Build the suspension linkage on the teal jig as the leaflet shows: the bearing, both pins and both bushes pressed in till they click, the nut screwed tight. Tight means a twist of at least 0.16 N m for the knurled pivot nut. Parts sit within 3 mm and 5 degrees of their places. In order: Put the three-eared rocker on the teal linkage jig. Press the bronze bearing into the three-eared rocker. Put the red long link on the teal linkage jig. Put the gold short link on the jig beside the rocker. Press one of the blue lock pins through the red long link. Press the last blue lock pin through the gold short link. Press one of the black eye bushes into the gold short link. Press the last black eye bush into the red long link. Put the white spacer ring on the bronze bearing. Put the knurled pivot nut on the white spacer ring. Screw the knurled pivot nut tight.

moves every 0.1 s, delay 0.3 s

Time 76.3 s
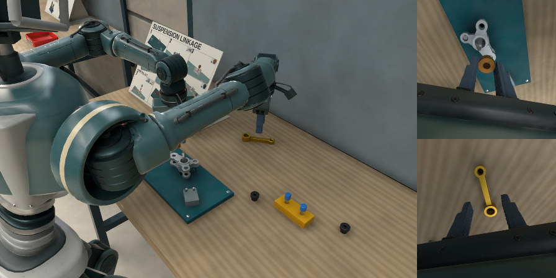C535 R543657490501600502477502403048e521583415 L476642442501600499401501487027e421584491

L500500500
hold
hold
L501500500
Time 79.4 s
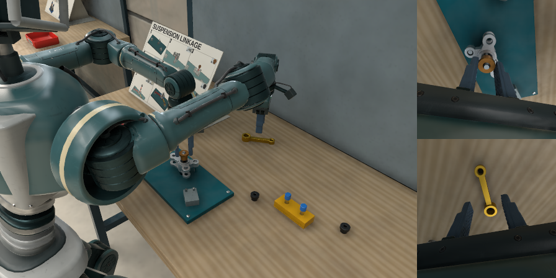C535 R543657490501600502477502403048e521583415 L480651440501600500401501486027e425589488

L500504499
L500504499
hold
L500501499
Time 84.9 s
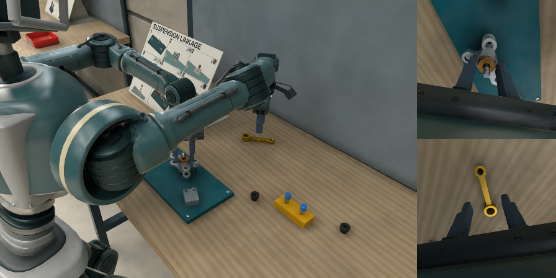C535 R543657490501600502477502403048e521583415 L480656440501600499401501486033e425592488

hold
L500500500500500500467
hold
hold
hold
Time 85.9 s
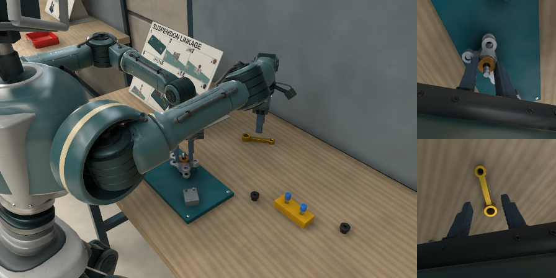C535 R543657490501600502477502403048e521583415 L480655440501600499401501486027e425591488

L500492500
L500494500
L500496500
hold
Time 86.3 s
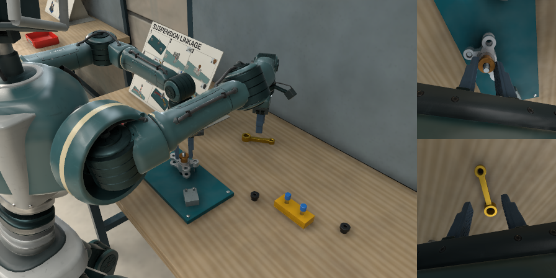C535 R543657490501600502477502403048e521583415 L480652440501600499401501486027e425590488

L500503500
L500506500
L500507500
L500507500
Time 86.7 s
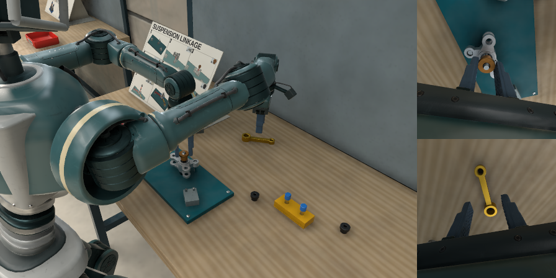C535 R543657490501600502477502403048e521583415 L480652440501600499401501486027e425589488

L500507500
L501506500
L501504500
L500503500
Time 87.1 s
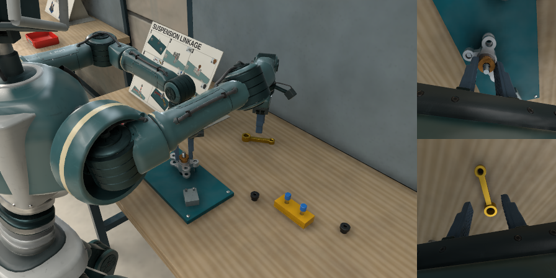C535 R543657490501600502477502403048e521583415 L480655440501600499401501486027e425591488

L500503500
L499504500
L499505501
L500506501
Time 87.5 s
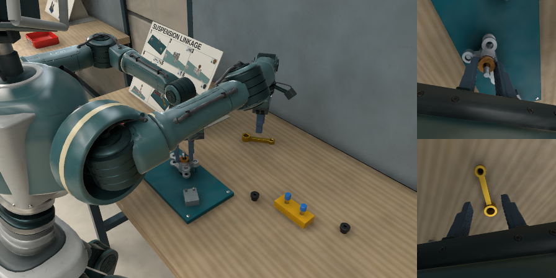C535 R543657490501600502477502403048e521583415 L480656440501600499401501486027e425592488

L500507500
L500508500
L500510500
hold
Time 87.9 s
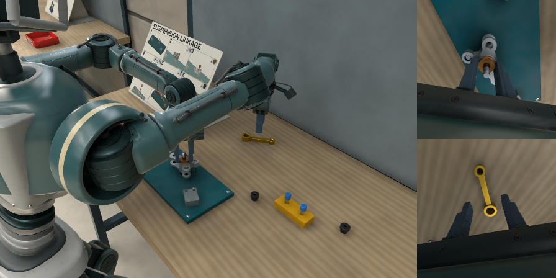C535 R543657490501600502477502403048e521583415 L480656440501600499401501486027e425592488

hold
L500509500
L500508500
L500505500
L501503500
L500501500
L500499500
L500498500
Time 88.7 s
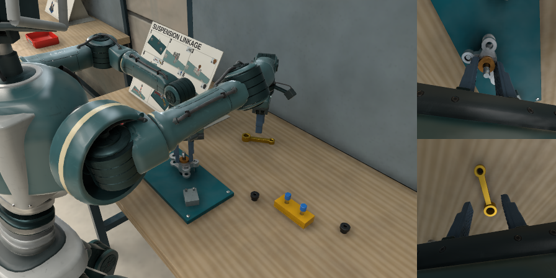C535 R543657490501600502477502403048e521583415 L480656440501600499401501486027e425592488

L500497500
L500497500
hold
hold
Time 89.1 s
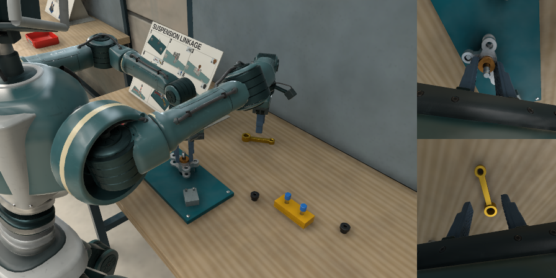C535 R543657490501600502477502403048e521583415 L480656440501600499401501486027e425592488

hold
L500501500
L500502500e500498501
L500502500e499497500
L500501500500500500515
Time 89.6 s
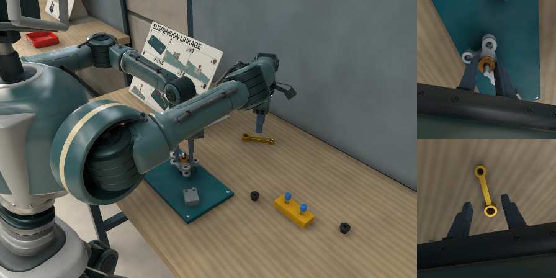C535 R543657490501600502477502403048e521583415 L480656440501600499401501486027e425592488

L500501500500500500511
hold
hold
L500500500
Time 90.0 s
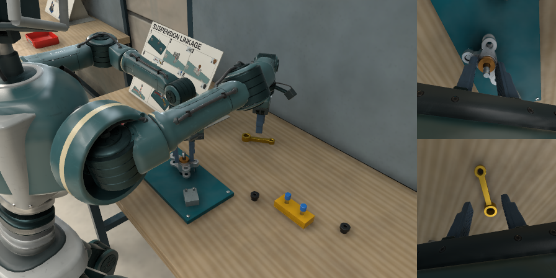C535 R543657490501600502477502403048e521583415 L480656440501600499401501486038e425591488

L500495500
L500489500500499500500
L500482500500497500500
L500478500500497500500
L500482500500497500500
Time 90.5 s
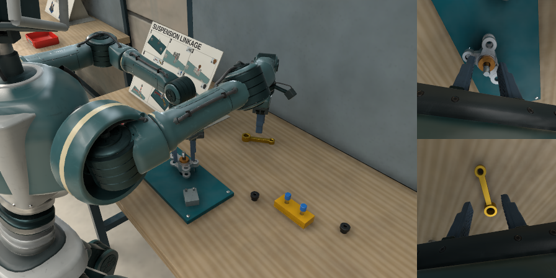C535 R543657490501600502477502403048e521583415 L480654440501600499401501485038e425590488

L500488500
L500494500
hold
hold
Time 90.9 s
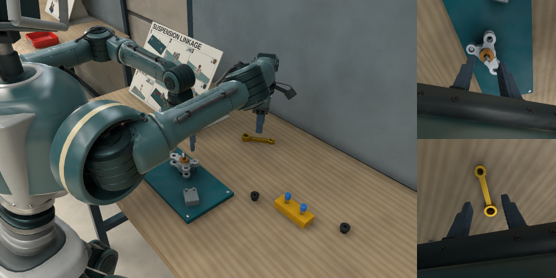C535 R543657490501600502477502403048e521583415 L480646439501600499402501481038e424586488

L492501509500498500492
L484501519500496500500
L476501527500495500500
L470501533500494500500e467497526
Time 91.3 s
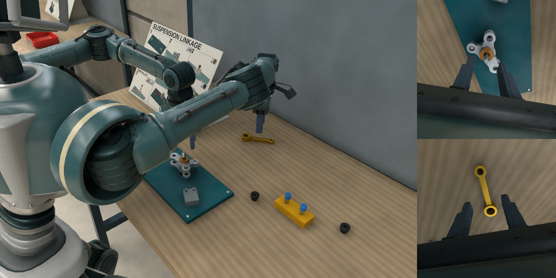C535 R543657490501600502477502403048e521583415 L479646441501600499402501480038e423586490

L467501537500494500500e459496528
L467501538500494500500
L465503537500494501500
L464504535500494501500
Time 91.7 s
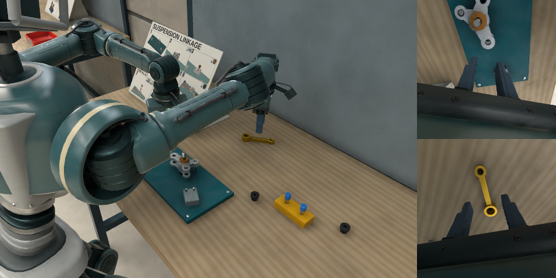C535 R543657490501600502477502403048e521583415 L466646455502600499404502472030e408585501

L464507535500494501500
L466509536500494500500
L467511535500494500500e456503508
L468513533500494501500e458501505
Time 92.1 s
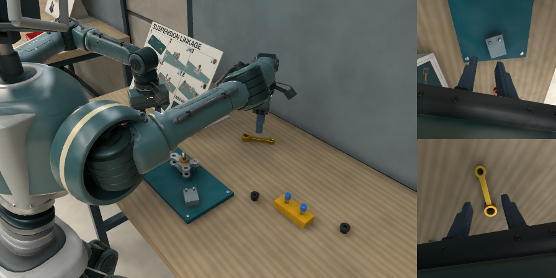C535 R543657490501600502477502403048e521583415 L451648470501600499407501463030e388587509

L468513534500494501500
L468513535500494500500
L468513535500494500500
L469513534501495501500
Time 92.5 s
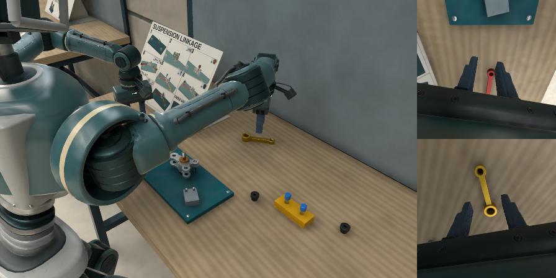C535 R543657490501600502477502403048e521583415 L436654485501600499411501454030e368589512

L476510527501496501500
L484506518500497500500
L492503509
hold
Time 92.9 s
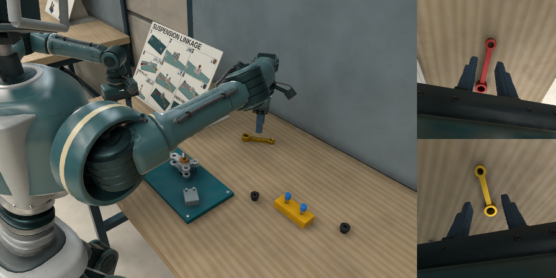C535 R543657490501600502477502403048e521583415 L423659499501600500415501447030e352592510

L500500500
hold
L500500500500500500494
L500504500
L501508500
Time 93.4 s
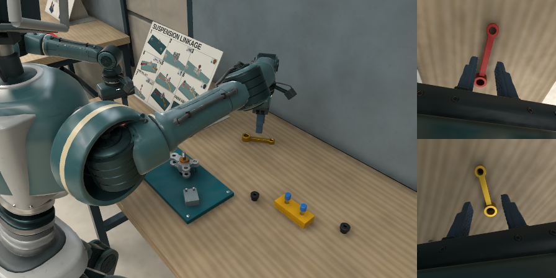C535 R543657490501600502476502403048e521583415 L421660501501600499416501446030e349592509

L501512500
L500514500
L500516500e504502501
Re500498500 L500516500e504503502
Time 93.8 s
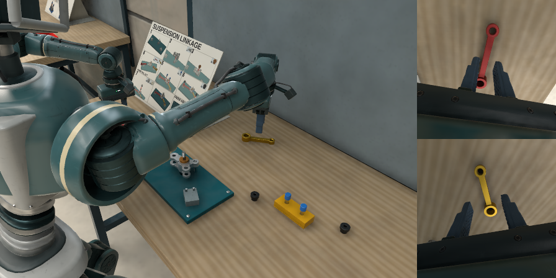C535 R543657490501600502477502403048e521583415 L422662501501600499416501446024e350594510

L500512500
L500508500
L500505500
hold
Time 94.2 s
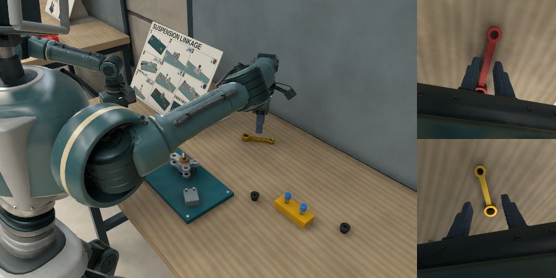C535 R543657490501600502476502403048e521583415 L422669501501600499416501446024e351595510

hold
L500499500500500500476
hold
L500500500
hold
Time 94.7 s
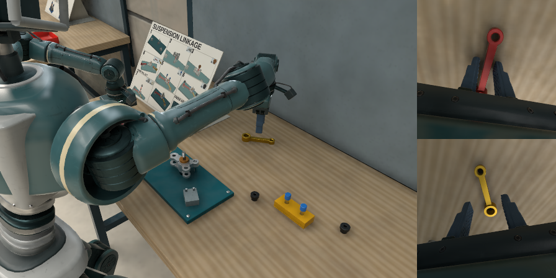C535 R543657490501600502477502403048e521583416 L422670501501600499416501446024e351596510

hold
hold
hold
hold
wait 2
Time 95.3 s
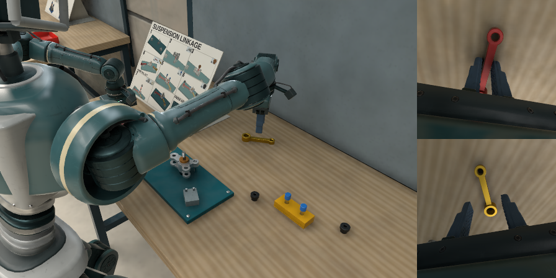C535 R543657490501600502477502403048e521583415 L422670501501600499416501446012e351596510

L500491499
L501482498
L503475495500499500500
L506473491
L512481485500497500500
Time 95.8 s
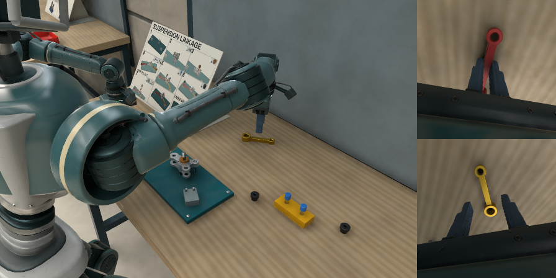C535 R543657490501600502477502403048e521583416 L422668501501600499416501446011e351595510

L518490479500495500500
L521494474500494500500e526496505
L521495472500494500500e528496503
L521497471500494500500e529497502
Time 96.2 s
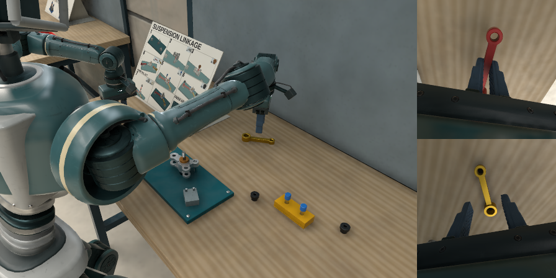C535 R543657490501600502477502403048e521583416 L426658496502600499418501443011e356592511

L521498472500494500500
L521497472500494500500
L522496471500494500500
L522496472500494500500
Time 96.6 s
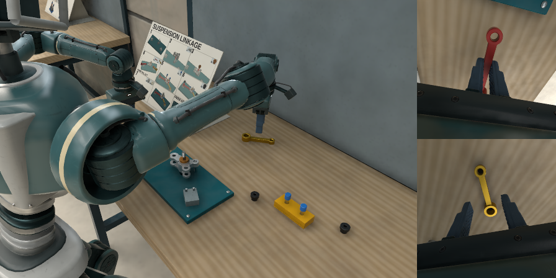C535 R543657490501600502477502403048e521583416 L435657485501600500423501437011e365591512

L522496474500494500500
Re500500500 L517498480e522519495
L511499486500499499500e513544494
L509500488e511569487
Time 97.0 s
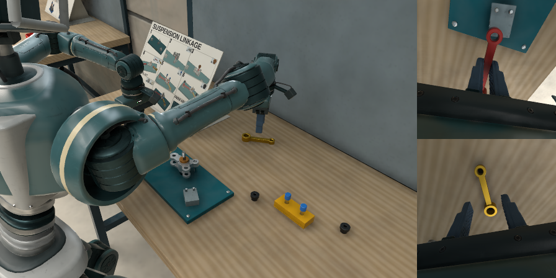C535 R543657490501600502477502403048e521583415 L446655471501600500430501429011e384591510

L506500491500497500500e512576478
L505500493500496501500e511555478
L508502491500497500500e514532481
L515506484501498500500e520529477
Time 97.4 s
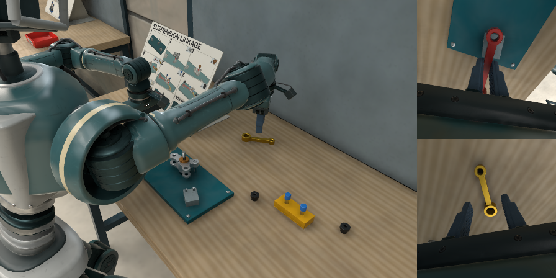C535 R543657490501600502477502403048e521583415 L452654464502600500432501427011e390617505

L518510481500498500500e523526475
L515510484e516516482
L509508491e509508490
L504504496
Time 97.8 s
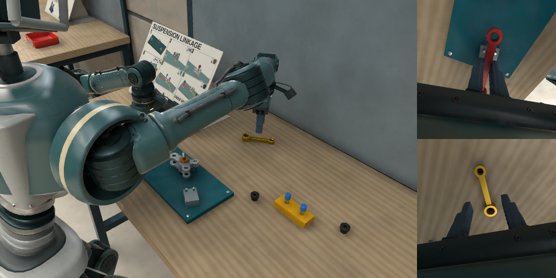C535 R543657490501600502477502403048e521583415 L457656459501600500435500424011e398631495

hold
hold
L500501500
L500503500
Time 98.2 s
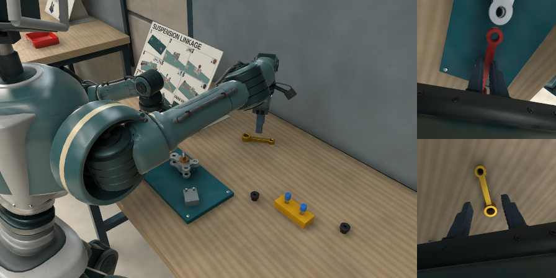C535 R543657490501600502477502403048e521583415 L460659455502600500436501423011e400633492

L500504501
L500504501
L500504500
L501504499501500500500
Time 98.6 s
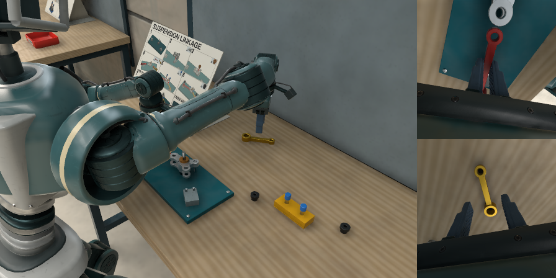C535 R543657490501600502477502403048e521583415 L460660455502600499436501423011e400633492

L503502498
L504500497
L504499496
L504499496
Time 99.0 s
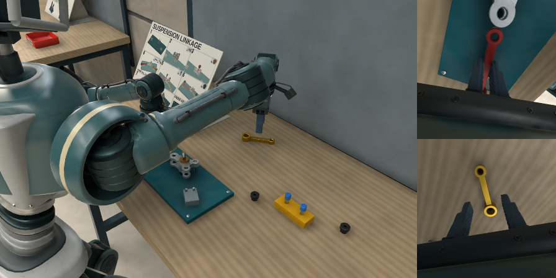C535 R543657490501600502477502403048e521583415 L461662455501600500436501423011e399634492

L504499496
L504500496
L503500497
L504500497
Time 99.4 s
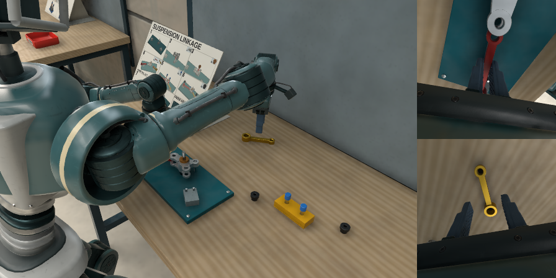C535 R543657490501600502477502403048e521583415 L463661453501600500436501423011e402634491

L504500496
L504500496
L503499498
L502499499
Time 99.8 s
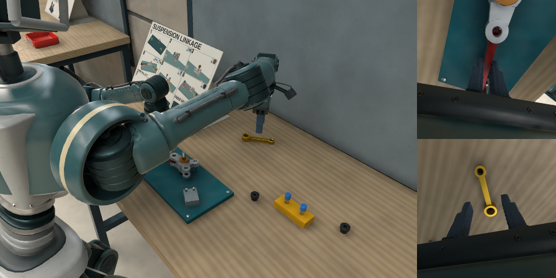C535 R543657490501600502477502403048e521583415 L464662452501600500436501423011e404634489

hold
hold
hold
L501500500
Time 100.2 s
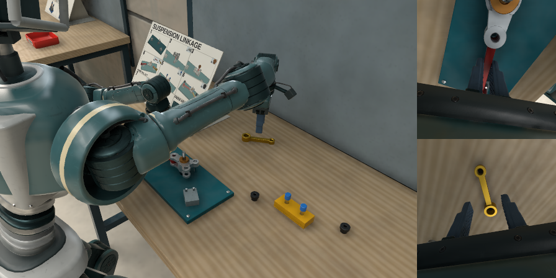C535 R543657490501600502477502403048e521583415 L465661451502600500436501423011e405633489

L502501500
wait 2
L500501500
L500502500
hold
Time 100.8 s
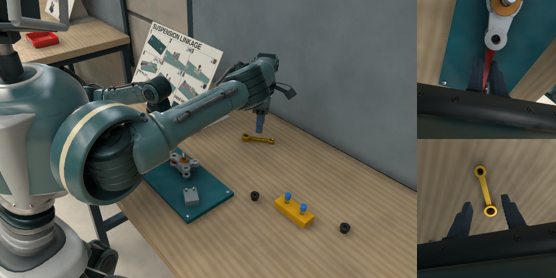C535 R543657490501600502477502403048e521583415 L466662451501600500436501423011e405633489

hold
L500500499
L500500499500500500515
L500500500500500500513
L500500500
hold
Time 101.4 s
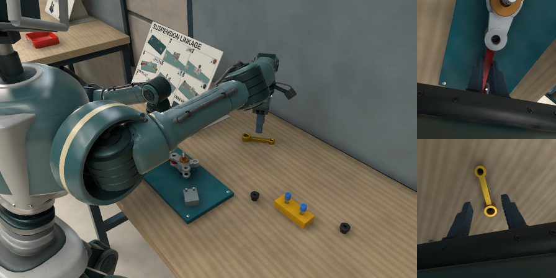C535 R543657490501600502477502403048e521583415 L466662451502600500436501423011e405634489

L499499500
L499495501
L498489502500501500500
L497483502500503500500
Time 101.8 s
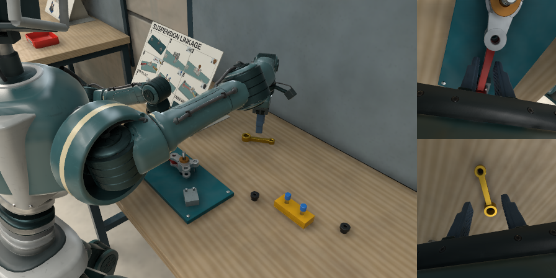C535 R543657490501600502477502403048e521583415 L466662451502600500436501423024e405634489

L496480502500505501500e503484509
L497478502500506500500e503478512
L497479502500507500500e503479511
L498484502500506500500e502484508
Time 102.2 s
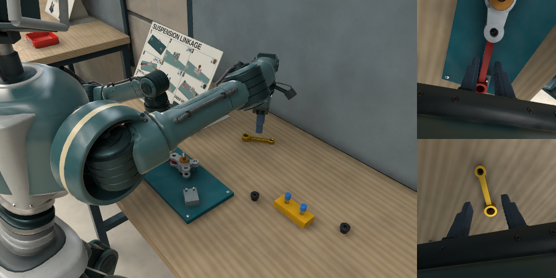C535 R543657490501600502477502403048e521583415 L464655452501600500433501426024e406630491

L498489502500504500500e501489505
hold
hold
L500500500
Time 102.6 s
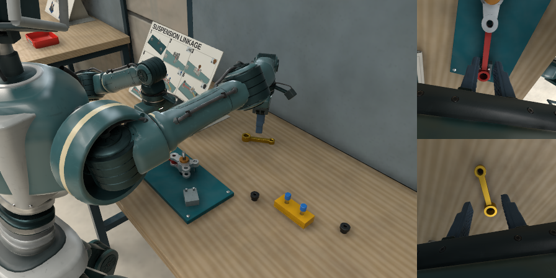C535 R543657490501600502477502403048e521583415 L463648453502600500427501432024e407622495

hold
L499500501500501500522
L491498507500503500500e491493509
L481496513500506500500e479484519
L470494520500510500500e466475527
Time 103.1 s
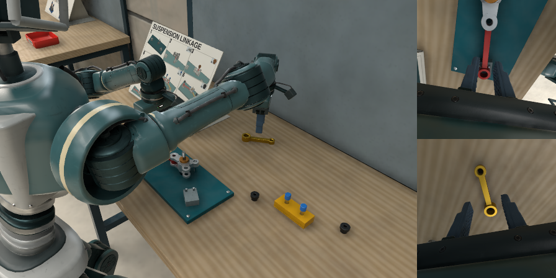C535 R543657490501600502477502403048e521583415 L463647453502600500426501432024e407622495

L463493525500512500500e456468529
L460492527500512501500e451465526
L459491527499512501500e446462521
L460491526499512500500e444465514
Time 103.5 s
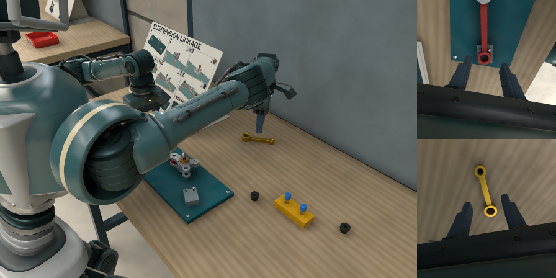C535 R543657490501600502477502403048e521583415 L450645461502600500418502444046e392612505

L460492525500512500500e447476506
L460492524500513501500
L460492525500513501500
L461492526500512501500
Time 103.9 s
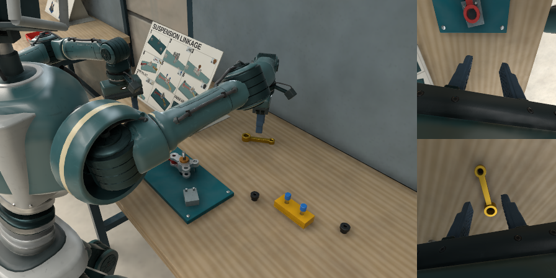C535 R543657490501600502477502403048e521583415 L431641473502600500408502460046e368598512

L462493526500512501500
L462493526500513500500
L461493526500513500500
L461492526500512501500
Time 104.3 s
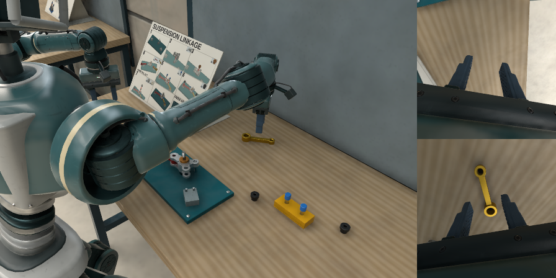C535 R543657490501600502477502403048e521583415 L415638484501600499403501476046e350596509

L462492526500512501500
L470494521500510500500
L480496513501506500500
L490498506501503501500
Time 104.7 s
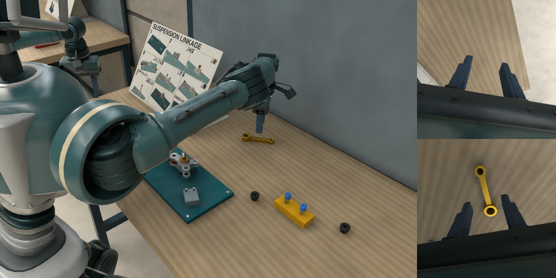C535 R543657490501600502477502403048e521583415 L394634497501600499400501498046e325593498

L497500502500501501500
hold
hold
R501503500500500500477 L500500500
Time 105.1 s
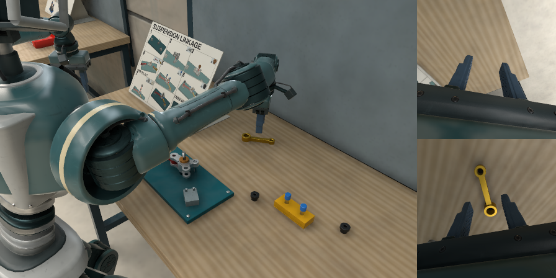C535 R543657490501600502477502403048e521583415 L389633501501600499400501504046e320593494

R503508500
R504512499500499500500
R505514499
R505514499
